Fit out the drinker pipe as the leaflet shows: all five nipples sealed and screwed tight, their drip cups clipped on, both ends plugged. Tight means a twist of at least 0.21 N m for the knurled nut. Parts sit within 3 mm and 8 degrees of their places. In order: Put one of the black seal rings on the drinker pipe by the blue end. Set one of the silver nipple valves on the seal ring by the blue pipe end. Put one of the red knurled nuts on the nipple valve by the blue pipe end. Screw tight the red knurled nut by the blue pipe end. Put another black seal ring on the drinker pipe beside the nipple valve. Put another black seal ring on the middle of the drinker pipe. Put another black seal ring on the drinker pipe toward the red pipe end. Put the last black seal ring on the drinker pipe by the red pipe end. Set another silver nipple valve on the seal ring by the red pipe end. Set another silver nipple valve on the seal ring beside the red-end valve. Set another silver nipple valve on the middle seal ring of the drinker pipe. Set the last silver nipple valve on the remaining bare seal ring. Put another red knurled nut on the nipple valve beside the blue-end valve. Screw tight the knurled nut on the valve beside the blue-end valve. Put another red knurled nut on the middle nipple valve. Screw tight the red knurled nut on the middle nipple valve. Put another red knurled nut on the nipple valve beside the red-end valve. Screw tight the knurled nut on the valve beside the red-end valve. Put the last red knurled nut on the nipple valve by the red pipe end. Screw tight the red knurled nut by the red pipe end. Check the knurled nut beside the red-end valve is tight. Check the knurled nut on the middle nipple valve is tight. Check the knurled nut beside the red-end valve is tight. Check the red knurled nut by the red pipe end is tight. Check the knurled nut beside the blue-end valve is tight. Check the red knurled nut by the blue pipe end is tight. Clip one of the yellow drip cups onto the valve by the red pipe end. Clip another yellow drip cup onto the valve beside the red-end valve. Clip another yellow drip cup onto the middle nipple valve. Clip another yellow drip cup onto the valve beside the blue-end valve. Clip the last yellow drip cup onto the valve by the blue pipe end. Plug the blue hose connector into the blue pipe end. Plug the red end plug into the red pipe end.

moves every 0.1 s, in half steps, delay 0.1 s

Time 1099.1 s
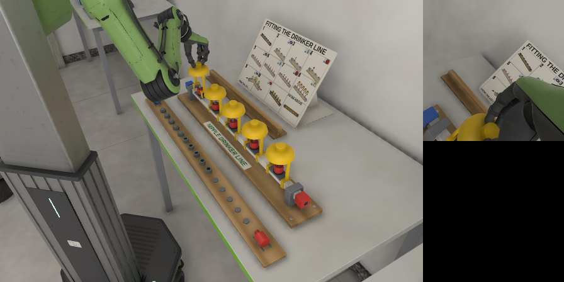C539 R481644541502600499570500571020t514528624i524562625m505563625r490543555e462614452

R501506497503502501500
R499506498
R499506498
R500506500
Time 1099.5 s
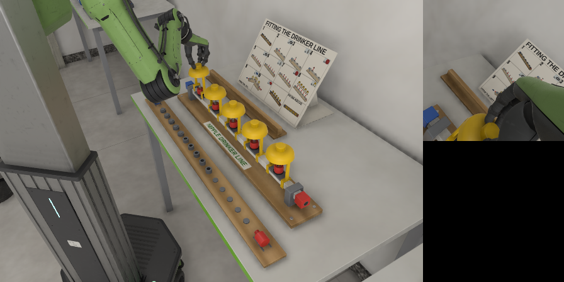C539 R481645541501600500571499571020t514528624i524562625m505563625r490543555e462614451

R500504500
hold
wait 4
R499502498
hold
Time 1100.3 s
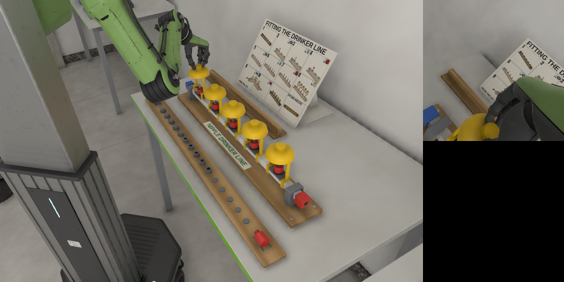C539 R481646541501600500571499571020t514528624i524562625m505563625r490543555e462614451

R499504498
R500506500
hold
R498502501502500499500
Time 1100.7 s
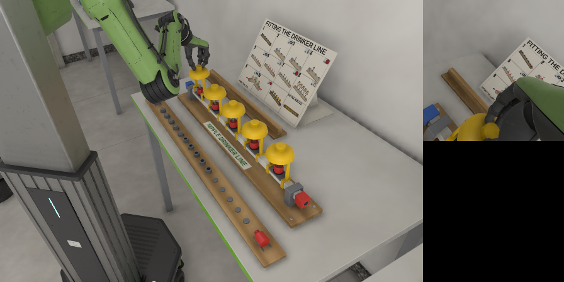C539 R481647540501600500571500571020t514528624i524562625m505563625r490543555e462614450

hold
hold
Rt502514496i498493498m501492497
hold
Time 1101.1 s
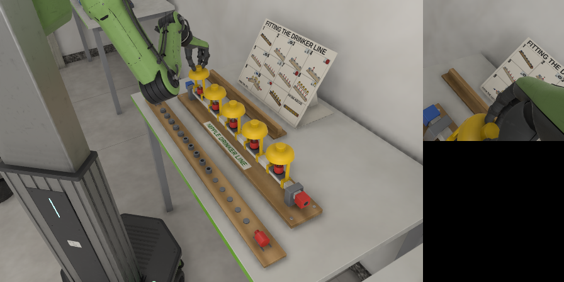C539 R481647540501600501570499571020t514528624i524562625m506563625r490543555e462614450

hold
R499500498
hold
hold
hold
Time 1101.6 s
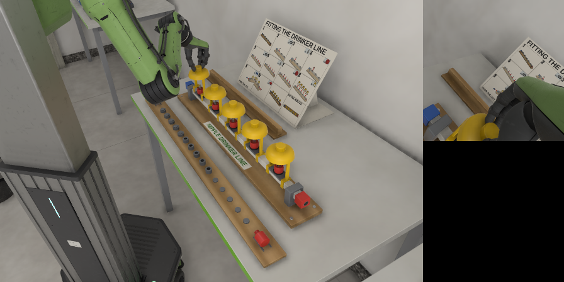C539 R481647540501600501570499571020t515527624i524562625m507563625r490543555e462614450

R500504500500500500500
R502508499
R501512497
R499512498503500501500
R499512498
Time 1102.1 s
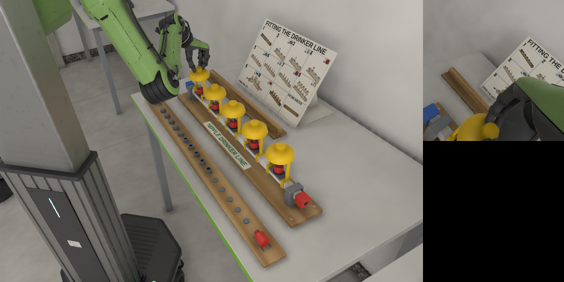C539 R481649540501600500570499571020t515527624i524562625m507563625r490543555e462614449

R501512497
R502512499
R502512499
R500510500503500501500
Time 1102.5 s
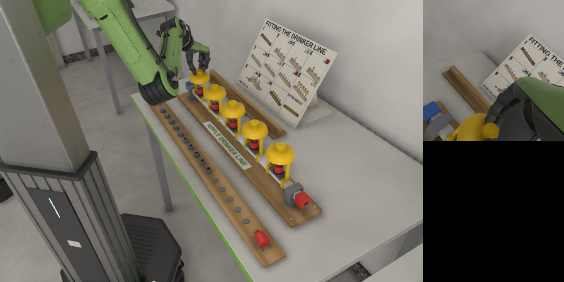C539 R481651540500600502570499571020t515527624i524562625m507563625r490543555e462614448

R499508498
hold
R503508495
R503510495
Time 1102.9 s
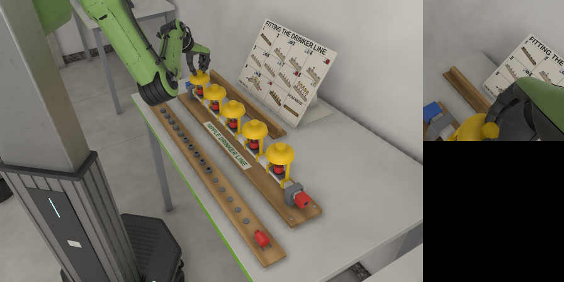C539 R481652540500600503570498571020t515528624i524562625m507563625r490543555e461614447

R503512495
hold
hold
R503508495
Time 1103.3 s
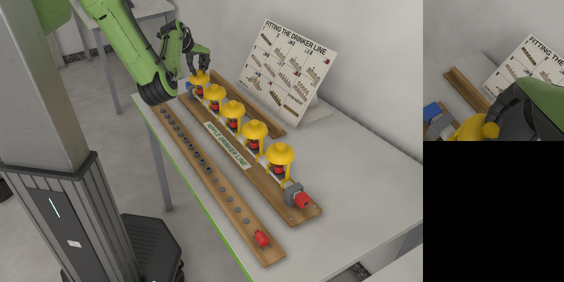C539 R481653540500600504570498571020t515528624i524562625m507563625r490543555e461614447

R503506495
R503504495
R503500495
R503500495497500499500
R503498495
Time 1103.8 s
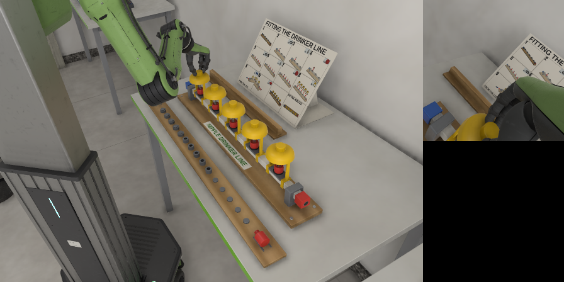C539 R481652540500600503570498571020t515528624i524562625m507563625r490543555e461614447

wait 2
Rt500510498i499494499m499494498
Rt500503499i500498499m500498499
Rt500499500i500501500m500501500
Rt500498500i500502500m500502500
Rt500497500i499503500m500503500
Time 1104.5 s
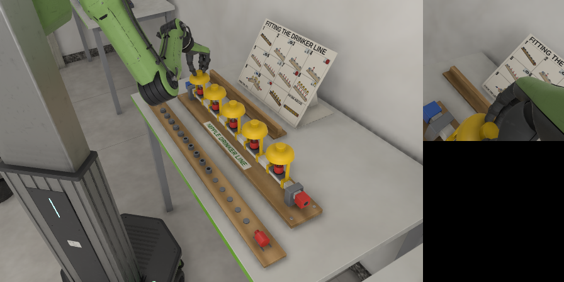C539 R481652540500600503570498571022t516527624i525564626m507564626r490543555e462614447

Rt500496500i499503500m500504500
Rt499489500i500514499m500512500r500498504
Rt499491500i500515499m500511500r500499505
Ri500509499r500500506
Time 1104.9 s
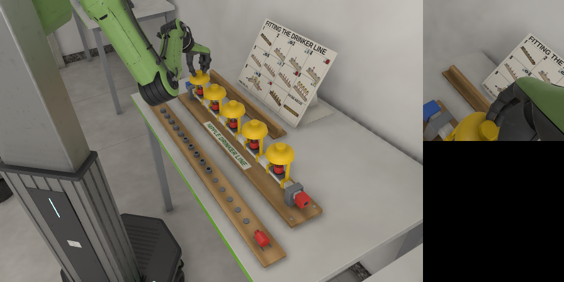C539 R482652539500600502570498571034t516521624i524570626m507571626r490542556e462614447

Ri500501500r500499506
hold
Rr500499503
hold
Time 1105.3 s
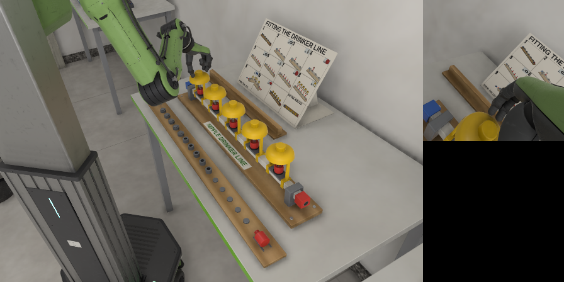C539 R482652539500600502570498571048t515515624i524579625m507578626r490541564e462614447

Rm499500500r500500501
hold
R500498500
R498484501498504501500
R498468501498508501500
R498450501500510500500
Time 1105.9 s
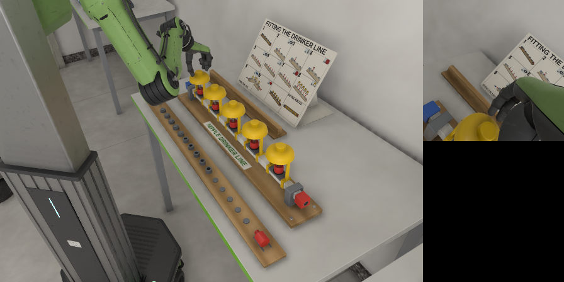C539 R481650539500600502572499570048t515515624i524578625m506578626r490541566e462614447

R499440498500512500500
R497428499500514500500
R494420500498514501500
R487418504498512501500
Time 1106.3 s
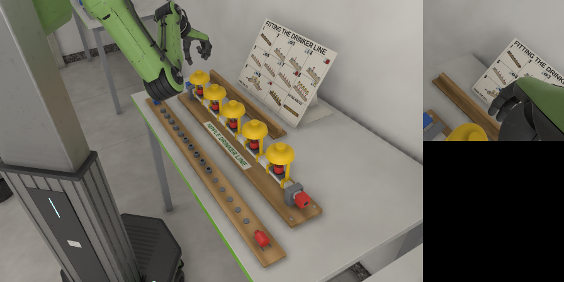C539 R481637539500600502578499563048t515515624i524578625m506578626r490541566e465613451

R481422508
R481434506
R482446503
R485458500500498500500
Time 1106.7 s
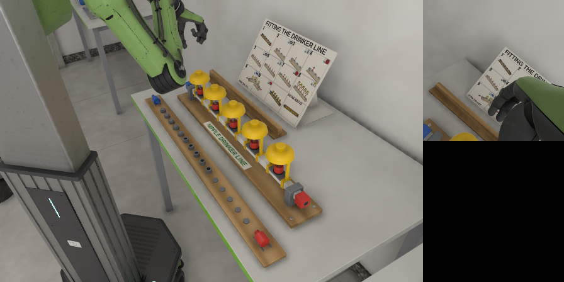C539 R478622540500600501580499560048t515515624i524578625m506578626r490541566e466613461

R487468500
R492482500
hold
hold
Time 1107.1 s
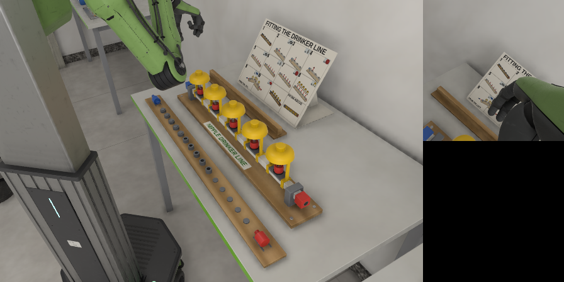C539 R475617540500600502579499561048t515515624i524578625m506578626r490541566e465613466

hold
R500504500
R500514500e500514500
R500530500e501532502
R500546500e500546500
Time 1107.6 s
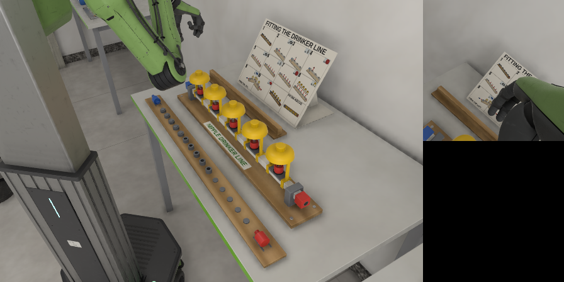C539 R476618540500600502579499561048t515515624i524578625m506578626r490541566e465614466

R500554500e499548496
R500560500e498548492
R498554501e498548494
R498548501e497546499
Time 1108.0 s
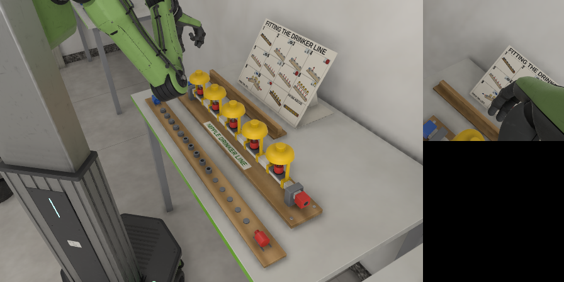C539 R476629540499600501579500561048t515515624i524578625m506578626r490541566e465624465

R498544501e499546503
R498544501e501546502
R498544501e499546503
R500540500e500544506
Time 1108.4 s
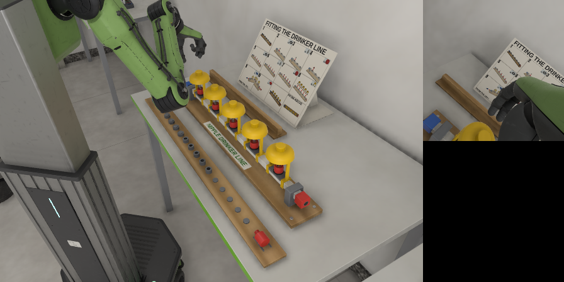C539 R476638540499600501579500561048t515515624i524578625m506578626r490541566e465634465

R500528500e501536510
hold
hold
hold
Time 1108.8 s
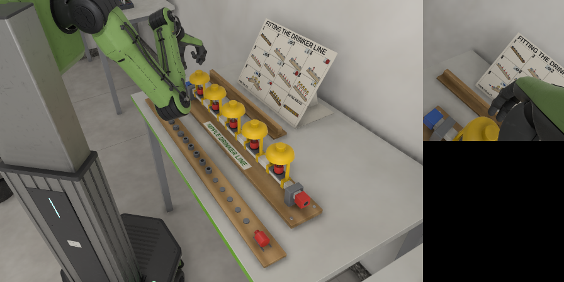C539 R476644540500600501580499561048t515515624i524578625m506578626r490541566e466641467

hold
hold
hold
B500500505
B500500513
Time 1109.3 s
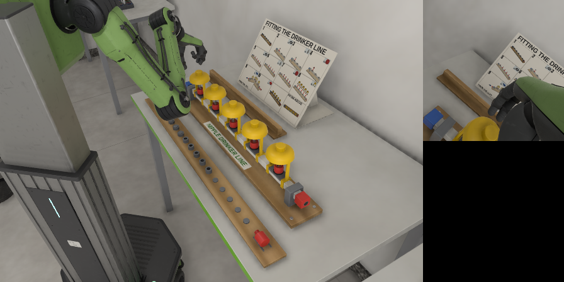C539 R476644540500600501579499561048t515515624i524578625m506578626r490541566e465641466

B500500524
R499500503 B500500533
B500500542
B500500550
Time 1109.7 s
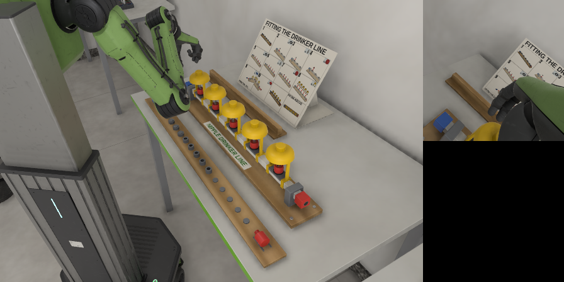C539 R470644545500600501576499565048t515515624i524578625m506578626r490541566e465641471

R498500501 B500500558
R498500501500498500500 B500500565
B500500570
R498500501 B500500575
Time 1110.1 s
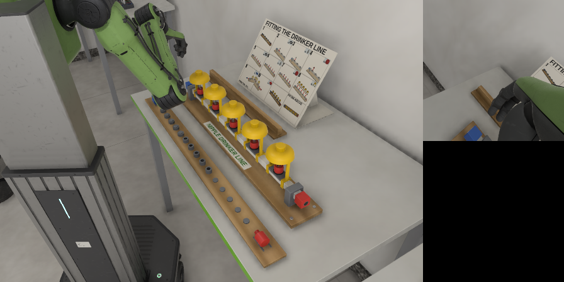C539 R455644558499600501564499577048t515515624i524578625m506578626r490541566e460641484

B500500580
B500500584
B500500586
B500500587
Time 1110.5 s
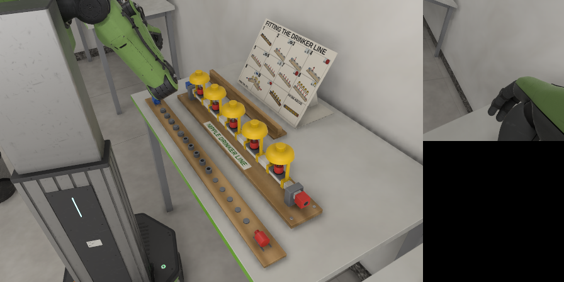C539 R429644572499600501545499589048t515515624i524578625m506578626r490541566e451641501

B500500586
B500500586
B500500584
B500500582
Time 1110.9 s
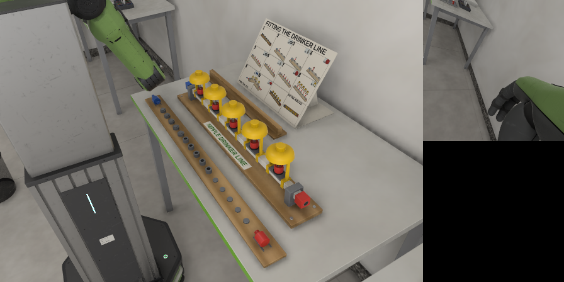C539 R399644580499600501522499598048t515515624i524578625m506578626r490541566e438641516

B500500578
B500500572
B500500566
B500500559
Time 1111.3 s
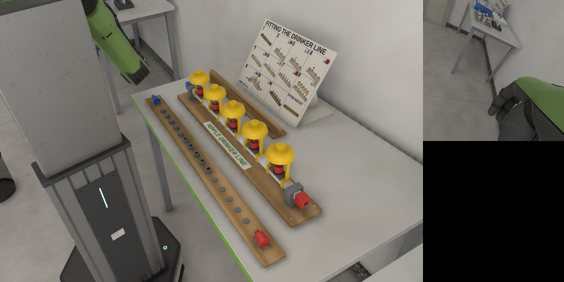C539 R370644580499600501500499600048t515515624i524578625m506578626r490541566e422641527

B500500552
B500500543
B500500534
R502500499 B500500525
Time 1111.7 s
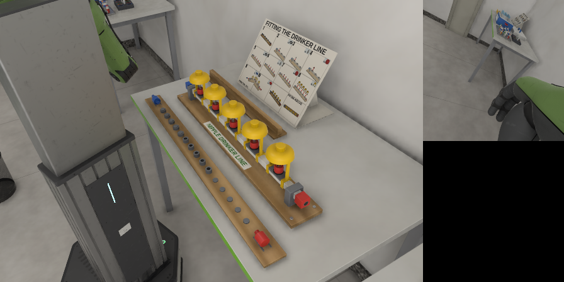C539 R351644577499600500484499599048t515515624i524578625m506578626r490541566e411641532

B500500517
R502500499500502500500
hold
hold
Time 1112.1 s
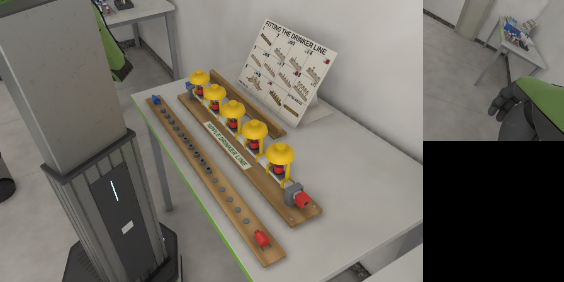C539 R345644575499600500479499598048t515515624i524578625m506578626r490541566e407641534

hold
hold
hold
B502500500
B510500500
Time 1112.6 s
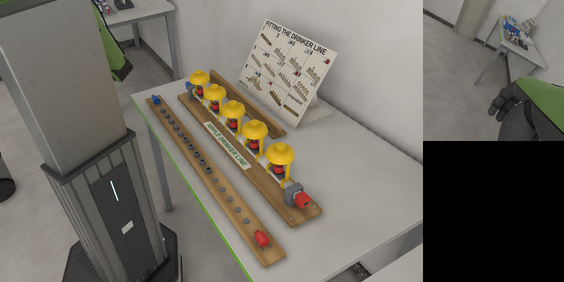C539 R345644575499600500480499598048t515515624i524578625m506578626r490541566e407641534

B521500500
B532500500
B542500500
B551500500
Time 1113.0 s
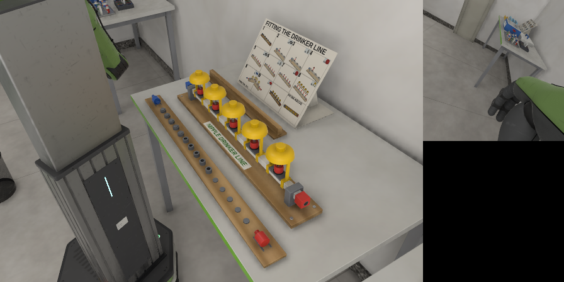C539 R338644581498600500480499598048t515515624i524578625m506578626r490541566e401641538

B559500500
B564500500
B569500500
B571500500
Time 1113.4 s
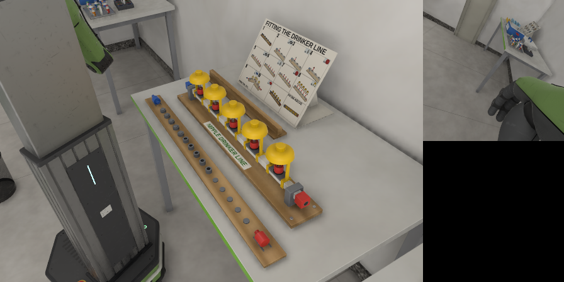C539 R318644596498600500480499598048t515515624i524578625m506578626r490541566e383641553

B572500500
R500500500 B569500500
B565500499
B561500499
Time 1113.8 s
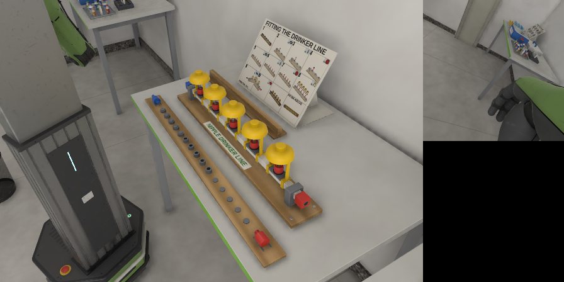C539 R295644614499600500480500598048t515515624i524578625m506578626r490541566e360641570

B554500500
B545500500
B536500500
B525500500
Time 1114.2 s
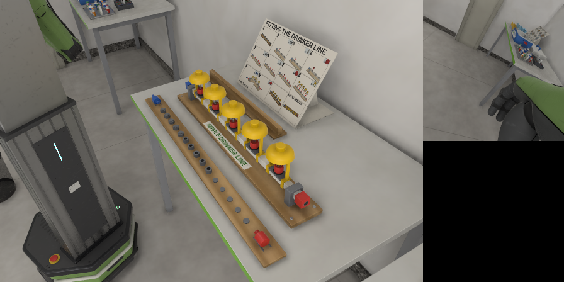C539 R279645627499600500480500598048t515515624i524578625m506578626r490541566e342641584

B513500500
B504500498
B500500494
B500500486
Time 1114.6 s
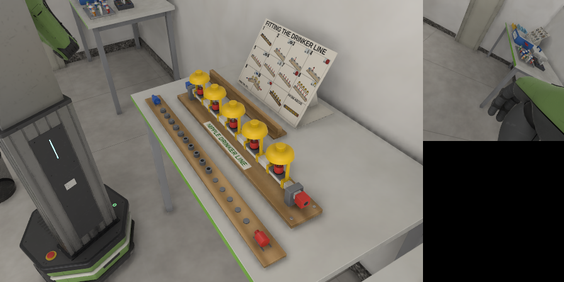C539 R275644630499600500480500598048t515515624i524578625m506578626r490541566e337641589

B500500478
B500500470
B500500464
B500500457
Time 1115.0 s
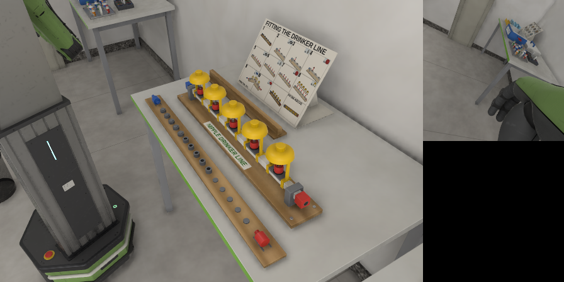C539 R283644632499600500487500599048t515515624i524578625m506578626r490541566e341641587

R502500499 B500500450
B500500444
B500500439
B500500433
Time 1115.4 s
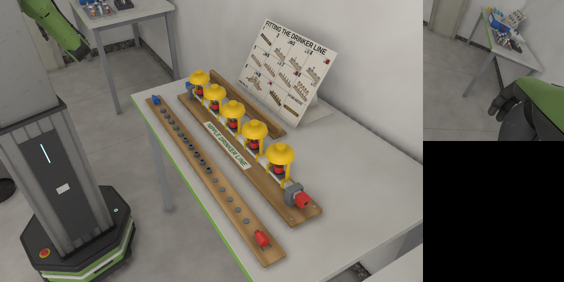C539 R302644635499600501502499600048t515515624i524578625m506578626r490541566e352641582

B500500428
B500500424
B500500421
R502500499 B500500417
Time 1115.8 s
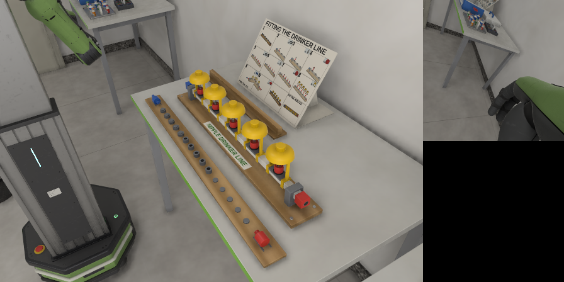C539 R328644635499600501522499598048t515515624i524578625m506578626r490541566e366641573

B500500415
B500500412
B500500411
B500500410
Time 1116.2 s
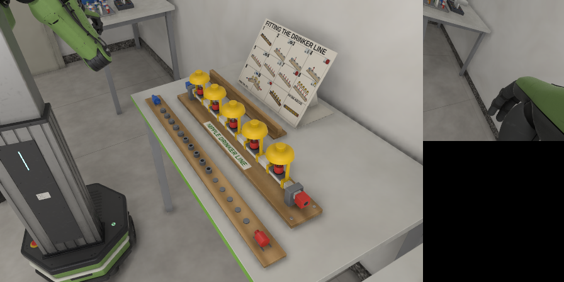C539 R359644627499600501545499589048t515515624i524578625m506578626r490541566e380641558

B500500410
B500500411
B500500412
B500500414
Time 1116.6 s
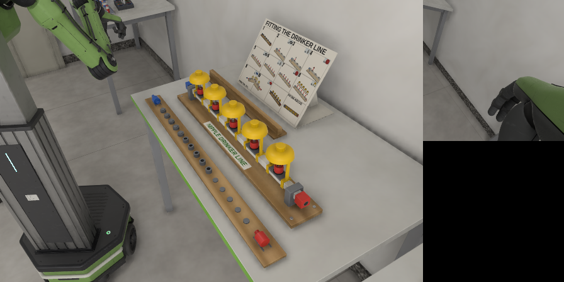C539 R387644611500600501566499575048t515515624i524578625m506578626r490541566e391641539

B500500417
B500500420
B500500423
B500500428
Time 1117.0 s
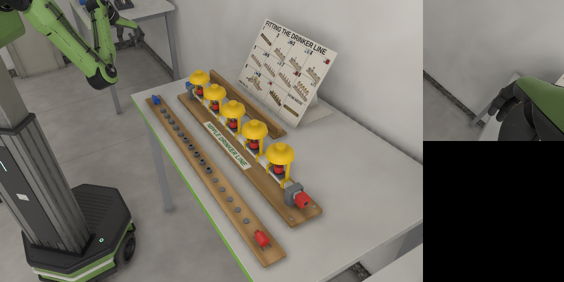C539 R409644591500600501582499557048t515515624i524578625m506578626r490541566e396641520

B500500433
R498498501 B500500439
B500500444
B500500450
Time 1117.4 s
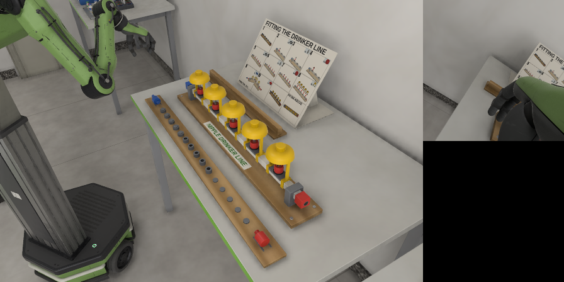C539 R423644571500600501591499541048t515515624i524578625m506578626r490541566e396641503

B500500457
B500500464
B500500471
B500500478
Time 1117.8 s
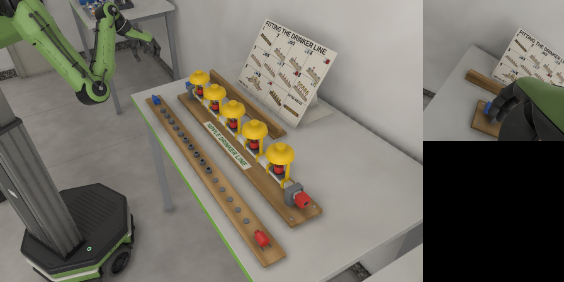C539 R429644557500600501595499530048t515515624i524578625m506578626r490541566e395641493

R501500502 B500500486
hold
hold
hold
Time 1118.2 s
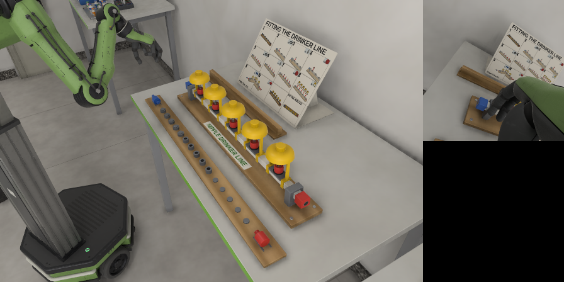C539 R431644553500600501596499526048t515515624i524578625m506578626r490541566e394641489

R500516500500498500500 B500500500
R500536500501496502500
R500556500500492500500
R500564500501486497500
